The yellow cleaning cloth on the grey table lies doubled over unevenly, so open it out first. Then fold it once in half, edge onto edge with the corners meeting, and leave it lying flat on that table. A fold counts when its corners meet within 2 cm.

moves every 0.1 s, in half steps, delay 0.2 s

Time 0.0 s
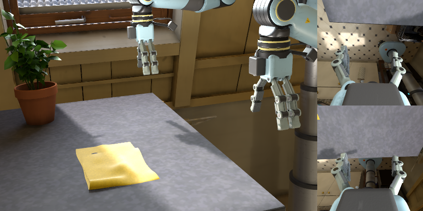C516 R489557542500600500472500596104e555501586 L558567442500600501473499596104e629537466

hold
R498498506 L487498502499500502500
R498498512 L466494506497500508500
R493498521 L442490508494500511500
R493500527 L425488511493500515500
R491498533 L410486512492500518500
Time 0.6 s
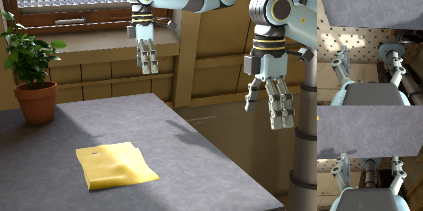C516 R488557543500600500472500596104e555502587 L553566442497600500473499596104e627537467

R490498535 L401484513491500520500
R490496537 L396482514490500522500
R489496534 L394482513490500522500
R490498535 L396482514490500522500
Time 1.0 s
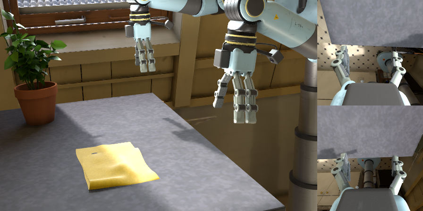C516 R486556551500600500472500596104e555508590 L531563445482598494473501596104e611535476

R488496536 L396482514490500524500
R490496537 L396482514490500524500
R490496537 L394480513490500522500
R490498537 L394480513490500522500
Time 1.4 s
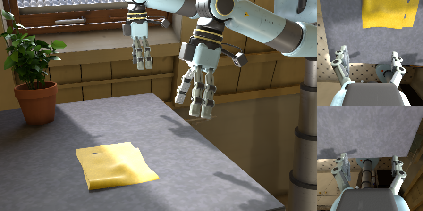C516 R484556558500600500472500596104e554511594 L509560448468594488473503596104e598530483

R489498534 L396480514490500524500
R491498533 L405482512490500522500
R492496529 L416484510492500518500
R494496523 L436486508493500515500
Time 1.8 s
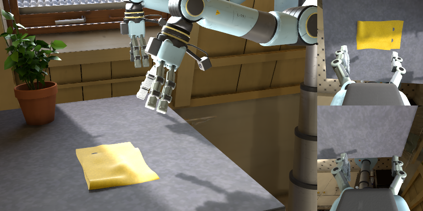C516 R481555565500600500472500596104e553512597 L489556451456588483473504596104e589523488

R496498518 L453488508494500513500
R499500510 L472492503
hold
hold
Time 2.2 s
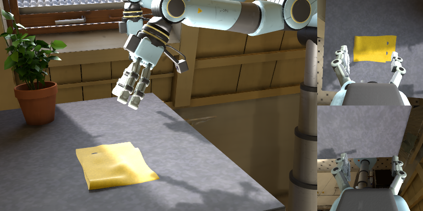C516 R480555570500600500472500596104e552514600 L476554453448583480472506596104e581512491

hold
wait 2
L500500500
R502508501e500510500 L500510500e500512500
R502524501e500526500 L500524500e500528500
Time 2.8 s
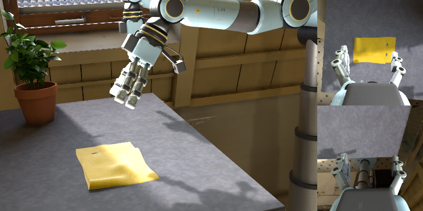C516 R480555570500600500472500596104e552514600 L476554453447583479472506596104e581512491

R500540500e500540500 L502542501e502544501
R500550500e500546500 L500550500e502550501
R500556500e500550500 L500556500e502550501
R502552501e500550500 L502550501e500550500
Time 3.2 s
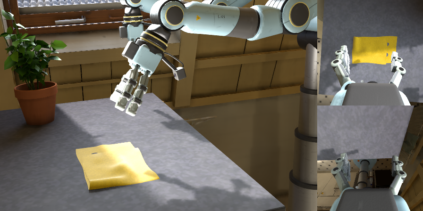C516 R480560570500600500472500596104e552518600 L476559453447583479472506596104e581517491

R502542501e500546500 L502540501e500548500
R502536501e498544499 L500536500e500546500
R500538500e498544499 L500538500e500548500
R500540500e498546499 L500540500e500550500
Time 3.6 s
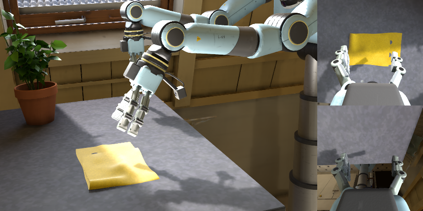C516 R480572570500600500472500596104e552531600 L476571453447583479472506596104e581530491

R500532500e498544499 L500532500e500550500
R502516501e498532499 L502516501e500536500
L502502501
hold
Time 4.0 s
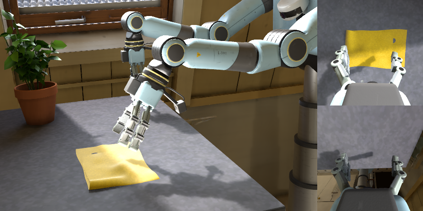C516 R480580570500600500472500596104e551540600 L476579453447583479472506596104e581540491

hold
hold
hold
L494510500499498502500
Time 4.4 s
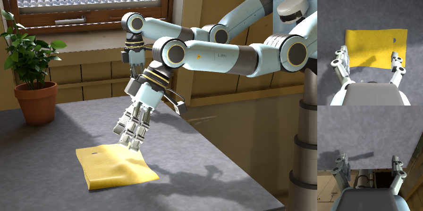C516 R480580570500600500472500596104e551540600 L476579453447583479472506596104e581539491

L487522500499496504500
L484534499499494504500
L484538497
L491530497499496502500
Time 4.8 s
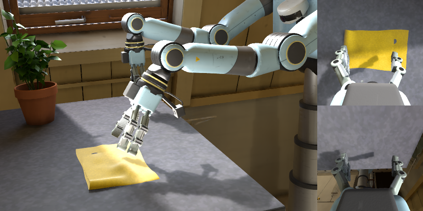C516 R480580570500600500472500596104e551540600 L474581453447582478471506595104e580538491

L498520499
L502510501
hold
hold
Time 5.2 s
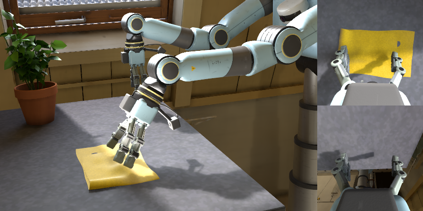C516 R480580570500600500472500596104e551540600 L472588452446581477468506595104e578534492

hold
L502504501
L502508501
L502510501
L500510500
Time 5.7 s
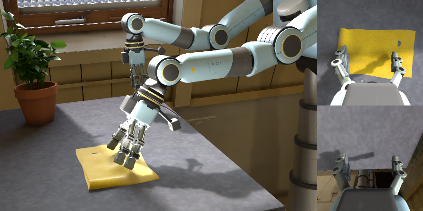C516 R480580570500600500472500596104e551540600 L472588452446581476468506595104e578534492

L500510500
L500510500
L502498501
hold
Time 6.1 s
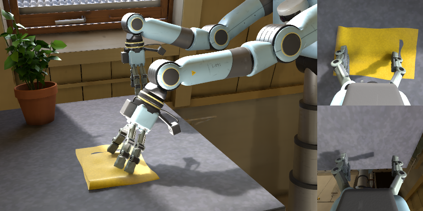C516 R480580570500600500472500596104e551540600 L472591452446581477468506595104e577532491

hold
hold
hold
hold
